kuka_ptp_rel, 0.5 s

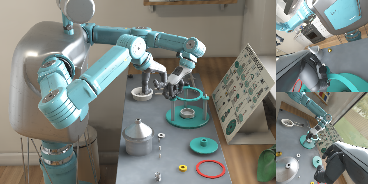R joints 122 78 -79 120 105 -76 5, 450 -291 273, 0 0 -100, 77 64 0, 13, tips 17 27 106, 17 67 108, 6 43 74. L joints 102 -7 -83 38 120 -94 -90, 529 -61 129, 0 0 -100, 72 69 0, 10, tips 18 -29 107, 18 -64 108, 6 -45 63. Torso joints 199. Base. Camera 437 -1473 865, -3 89 -45, 100 2 -3

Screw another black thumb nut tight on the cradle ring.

R: PTP_REL {A1 -0.07, A2 0.03, A3 -0.04, A4 0.01, A5 -0.03, A6 0.07, A7 -0.04}
R: GRIP(13.4)
L: PTP_REL {A1 2.38, A2 19.49, A3 -6.94, A4 37.48, A5 -8.84, A6 33.70, A7 52.78}
L: GRIP(18.2)
L: SET_thumb({thumb_x -0.6, thumb_y 4.7, thumb_z 0.6})
L: SET_index({index_x -1.4, index_y -6.7, index_z 0.7})
